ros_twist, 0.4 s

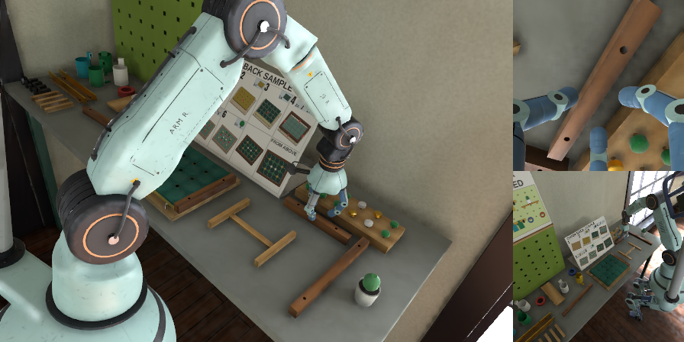R 427 -232 42, 7 -1 -100, 98 -20 7, 44, tips 0 -30 147, 26 15 147, -26 15 147. Base. Camera -320 -393 678, 73 35 -59, 50 -86 12

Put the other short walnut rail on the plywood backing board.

twist: {linear: {x: -0.001, y: 0.002, z: -0.041}, angular: {x: 0.00, y: 0.00, z: 0.00}}
gripper: {position: 0.044}
thumb: {thumb_x: 0.000, thumb_y: 0.000, thumb_z: 0.000}
index: {index_x: 0.000, index_y: 0.000, index_z: 0.000}
middle: {middle_x: 0.000, middle_y: 0.000, middle_z: 0.000}
cmd_vel: {linear: {x: 0.000, y: 0.000}, angular: {z: 0.000}}
